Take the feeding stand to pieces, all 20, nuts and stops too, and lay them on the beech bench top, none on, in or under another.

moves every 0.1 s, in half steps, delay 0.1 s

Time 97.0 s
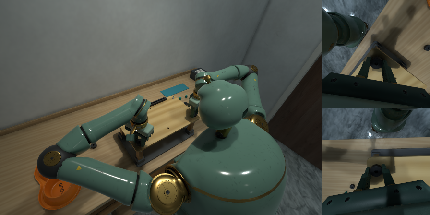C541 R555652409499600501435500424030e621599439 L485653359500600499411500546031e434607309

R499498499500500500500
R499498499
hold
hold
hold
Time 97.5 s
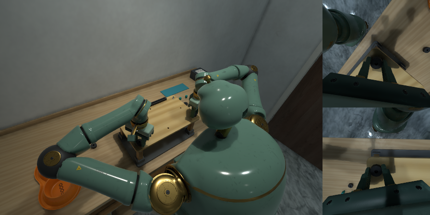C541 R555652409499600501435500424030e621599439 L485653359500600499411500546031e434607309

hold
L500496500
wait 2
R501498499500546500514 L500496500500546500514
R501498499501592501512 L500496500500592500512
R501500499501608501500 L501496499501610501500
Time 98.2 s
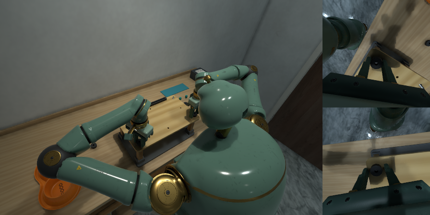C541 R555652409499600502414500450042e621600439 L485653360500600499432501573044e434606309

R501500499499608501500e500504500 L500500497501610501500
R500500500499610501500 L500500497500610500500
R500498500500610500500 L501500499500608500500
R501498499500610500500 L500498500500608500500
R501500499500610500500 L500498500500610500500
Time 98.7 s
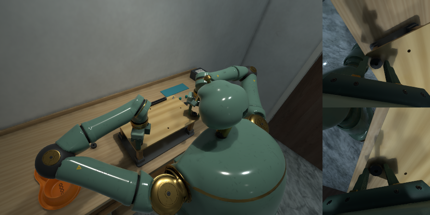C541 R555652409501600501413500549042e620601440 L486653359499600500528500596043e435604308

R501500499500610500500 L501498499500610500500
R499500499500610500500 L501498499500610500500
R499500499500610500500 L500498500500610500500e503486494
R501498499500610500500 L500500500500610500500
R501498499500610500500 L501500499500610500500
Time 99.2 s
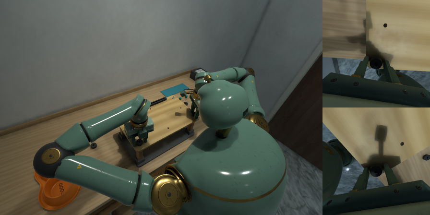C541 R555652409501600500499500600042e620604441 L486652359500600500597500524043e435601307

R501500499501608501500 L501500499500608500500
R500500500500608500500e497502500 L500498500500608500500
R501498499500610500500 L500498500500610500500
R501498499500610500500 L501498499500610500500e503488494
R501500499500610500500 L501500499500610500500
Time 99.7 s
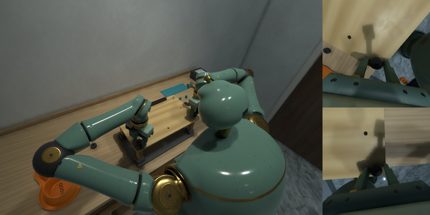C541 R555652409500600499585500552042e619607441 L486653358500600500570500429043e436599306

R500500500500608500500 L500500500500610500500
R500500500500610500500 L499500499500610500500
R500500500500610500500 L499498499500608500500
R501500499500610500500 L501498499500610500500
R501498499499608499500 L501498499500610500500
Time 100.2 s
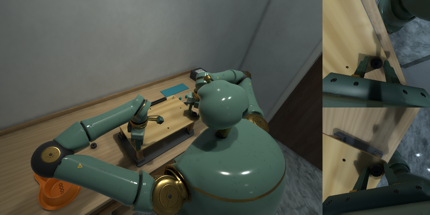C541 R556652409499600499588500453042e618611442 L485653358500600500474500403043e436598305

R500498500499602499500 L501498499500602500500e504488496
R499500499500564500500 L501500499500562500500
R500500497500514500460 L501500499500514500460
R501500499500456500460 L500498500500458500460
R500498500500412500463 L500498500500412500463
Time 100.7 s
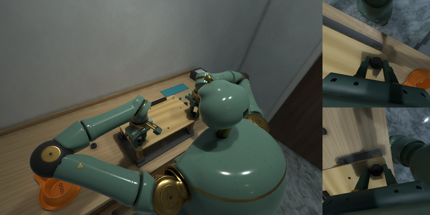C541 R555652409499600499567500426031e617612443 L485653358501600500442500418030e437596305

R500498500500392500500 L500498500500392500500
R500498500501390501500 L500498500500390500500
R500498500501392501500 L500498500500390500500
R500498500501390501500 L501498499500390500500e500500500
R500498500501390501500 L501498499500390500500
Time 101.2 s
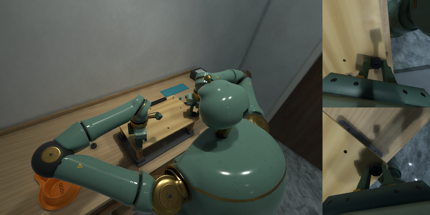C541 R555652409501600498598500519030e618608442 L486653358500600500541500409030e436598306

R500498500501390501500 L501498499500390500500
R500498500501390501500 L500498500500390500500
R500498500501390501500 L500498500500392500500
R500498500500390500500 L501498499500392500500
R500498500500390500500 L501498499501390499500
